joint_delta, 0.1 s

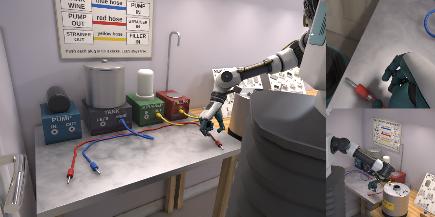R joints -32 65 112 87 -53 -32, 234 -356 36, -34 12 -93, 70 69 -17, 20, tips 16 22 106, 17 72 108, 7 43 74, -10 40 66, -22 39 59. Torso joints 430. Base. Camera 188 446 433, 30 -88 -35, -94 -34 6

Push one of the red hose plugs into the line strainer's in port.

R482510514487524508501t500499500i500500500m500500500r500500500l500500500
